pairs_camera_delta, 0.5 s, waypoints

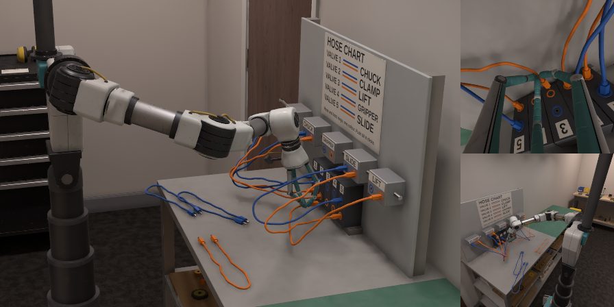R 237 158 2385, 25 88 41, 66 -47 59, 3, tips 0 -5 198, 12 5 197, -5 3 198. Base. Camera 1025, 1 -94 -34

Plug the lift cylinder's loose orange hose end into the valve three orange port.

position x=+8 y=-1 z=+0 rotation rx=+0.0 ry=+3.4 rz=-1.2 grip=-3 thumb thumb_x=+0 thumb_y=+4 thumb_z=-1 index index_x=-15 index_y=-7 index_z=-6 middle middle_x=+4 middle_y=-3 middle_z=-2 | base forward=+0 left=+0 turn_left=+0.0
